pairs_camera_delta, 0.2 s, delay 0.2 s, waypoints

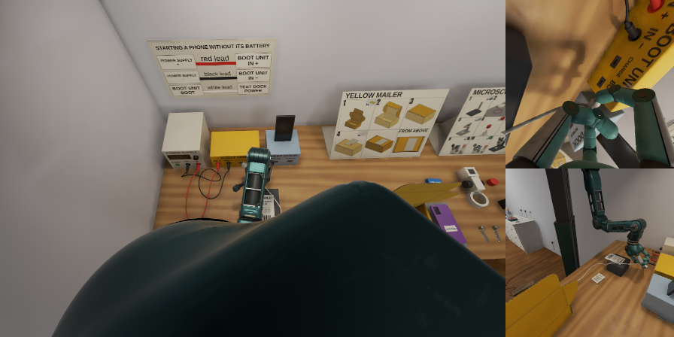R 15 5 872, -3 -16 99, -3 -99 -16, 25, tips 0 28 103, 16 9 138, -15 8 137. Base. Head -42 62. Camera 848, 0 -47 -88

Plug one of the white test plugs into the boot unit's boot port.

position x=-9 y=-1 z=+35 rotation rx=+0.0 ry=-0.1 rz=+0.1 grip=-16 thumb thumb_x=+0 thumb_y=+0 thumb_z=+0 index index_x=-11 index_y=-6 index_z=-8 middle middle_x=+10 middle_y=-5 middle_z=-8 | base forward=+0 left=+0 turn_left=+0.0 | head pan=+0.1 tilt=+0.0
